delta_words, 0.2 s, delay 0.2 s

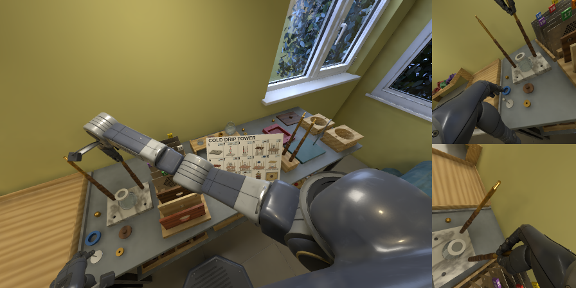R -414 484 384, 10 99 5, -86 6 50, 0, tips 15 36 124, 23 47 125, 6 56 126, -10 43 56, -22 41 51. L -382 608 28, -8 99 10, 67 13 -73, 96, tips 15 12 123, 21 -106 124, 4 -106 125, -13 -107 122, -28 -104 102. Base. Head -26 46. Camera 783, 0 72 70, 100 0 0

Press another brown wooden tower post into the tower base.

R down 7 tipaway 0t499509497i500500499m500492496r500500500l501500500 L right 0 B500500500 E500500
